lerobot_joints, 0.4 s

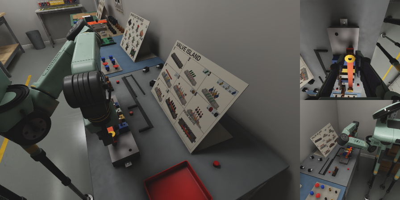R joints -42 116 66 137 56 103 -9, 465 -98 106, 5 29 -96, -100 1 -5, 29. Torso joints 619. Base. Camera 481 -460 517, 27 72 -64, 91 -40 -6
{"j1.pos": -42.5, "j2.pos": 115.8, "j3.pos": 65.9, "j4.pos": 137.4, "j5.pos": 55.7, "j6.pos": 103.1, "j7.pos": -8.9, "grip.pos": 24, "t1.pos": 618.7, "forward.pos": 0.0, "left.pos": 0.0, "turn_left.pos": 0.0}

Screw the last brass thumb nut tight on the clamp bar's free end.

{"j1.pos": -42.5, "j2.pos": 115.8, "j3.pos": 65.9, "j4.pos": 137.4, "j5.pos": 55.7, "j6.pos": 103.1, "j7.pos": -8.9, "grip.pos": 33, "t1.pos": 618.7, "forward.pos": 0.0, "left.pos": 0.0, "turn_left.pos": 0.0}
